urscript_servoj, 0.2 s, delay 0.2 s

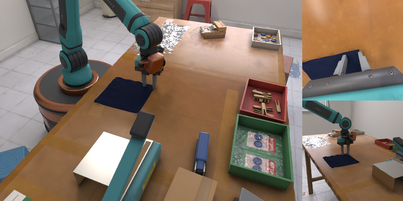R joints -23 10 108 0 62 67, 669 260 14, 0 0 -100, 69 73 0, 34. Camera 1464 -61 633, -71 29 -64, 38 92 0
servoj([-0.4027, 0.1809, 1.8765, 0.0024, 1.0769, 1.1607])
rq_move(175)

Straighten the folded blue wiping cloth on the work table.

servoj([-0.3943, 0.1621, 1.9040, 0.0013, 1.0705, 1.1524])
rq_move(221)
